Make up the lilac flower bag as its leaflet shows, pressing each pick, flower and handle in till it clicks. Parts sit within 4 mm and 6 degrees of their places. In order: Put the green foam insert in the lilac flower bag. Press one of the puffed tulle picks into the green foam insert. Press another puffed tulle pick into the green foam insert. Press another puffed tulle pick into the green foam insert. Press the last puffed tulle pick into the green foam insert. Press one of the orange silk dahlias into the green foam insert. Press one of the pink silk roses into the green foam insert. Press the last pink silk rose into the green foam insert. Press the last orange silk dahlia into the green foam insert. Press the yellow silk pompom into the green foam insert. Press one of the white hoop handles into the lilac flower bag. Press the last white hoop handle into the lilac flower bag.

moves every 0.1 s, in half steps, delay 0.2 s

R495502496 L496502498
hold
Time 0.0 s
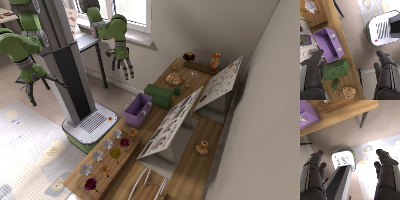C545 R389628389520598497430512430126t518426647i518574647m482574647r482426647e350597453 L468633442499599484436512576126t518574647i518426647m482426647r482574647e422600504

Re484510516 Le505502524
hold
Re484508516 Le505502524
hold
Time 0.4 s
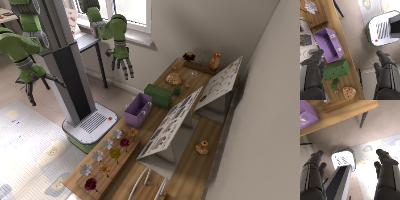C545 R389628389520598496430512430126t518426647i518574647m482574647r482426647e350598452 L469634443499599484436512576126t518574647i518426647m482426647r482574647e423600504

L498502497
L498502497
hold
hold
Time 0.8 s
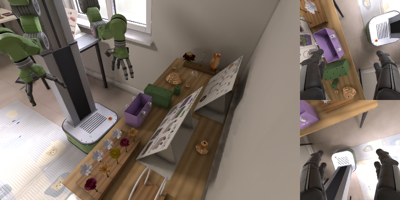C545 R389628389520598497429512430126t518426647i518574647m482574647r482426647e350600451 L468633442499599484436512576126t518574647i518426647m482426647r482574647e423600504

B501500500
B508503497
B519507494
B531511490
B540514487
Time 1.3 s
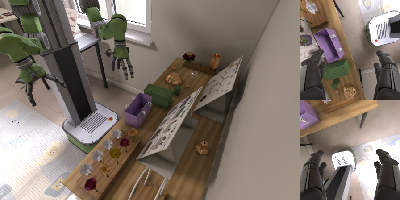C545 R390628388520598496429512431126t518426647i518574647m482574647r482426647e354600450 L470633441499599484436512576126t518574647i518426647m482426647r482574647e427600502

B546516485
B549516485
B549516485
B546515488
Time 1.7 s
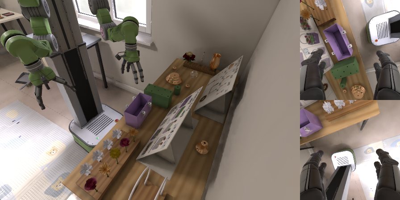C545 R405628382520598496426512433126t518426647i518574647m482574647r482426647e371600446 L488633431498599484440512579126t518574647i518426647m482426647r482574647e447599494

R513504494 B538511487
B529508488
B518507493
R493482541
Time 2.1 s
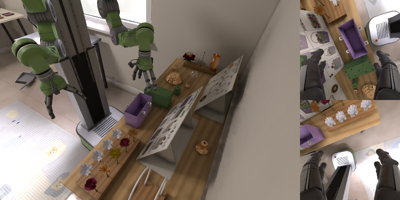C545 R419631371519598497424513436126t518426647i518574647m482574647r482426647e383600443 L503635417497599486443510581126t518574647i518426647m482426647r482574647e462600489

hold
hold
R495506486502500499500
hold
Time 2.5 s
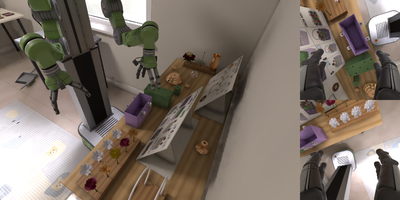C545 R421627377519598494424511436126t518426647i518574647m482574647r482426647e386599445 L505633423497599483443512581126t518574647i518426647m482426647r482574647e465600490

hold
R507500499
hold
hold
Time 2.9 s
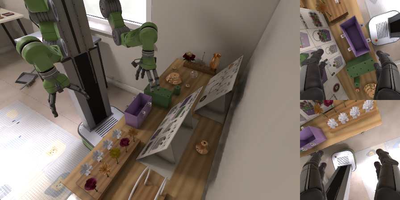C545 R421629373519598496424512437126t518426647i518574647m482574647r482426647e386599444 L506634419497599485443511581126t518574647i518426647m482426647r482574647e466600489

hold
L501506507502508499500t500496500i500504500m500504500r500496500
L511518512502516499500t500490500i500510500m500510500r500490500
L520530523503528497500t500488500i500512500m500512500r500488500
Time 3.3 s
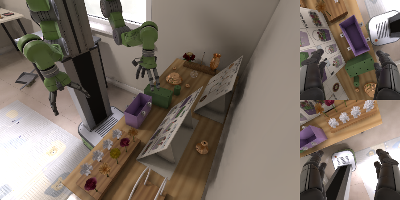C545 R421628375520598495424512437126t518426647i518574647m482574647r482426647e386599444 L505634421497599484444512582126t518574647i518426647m482426647r482574647e466600489

L527540537505540496500t500490500i500510500m500510500r500490500
L532550552506552495500t500496501i500509502m500509502r500491502
L534556560508558493500t500505500i500501500m500501500r500499500
L534558563506560492500t500502499i500500499m500500499r500500499
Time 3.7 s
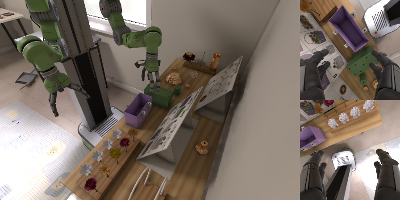C545 R421629374519598495424512437126t518426647i518574647m482574647r482426647e386599444 L510642427496599488466510594105t518560647i518440647m482440647r482560647e466601492

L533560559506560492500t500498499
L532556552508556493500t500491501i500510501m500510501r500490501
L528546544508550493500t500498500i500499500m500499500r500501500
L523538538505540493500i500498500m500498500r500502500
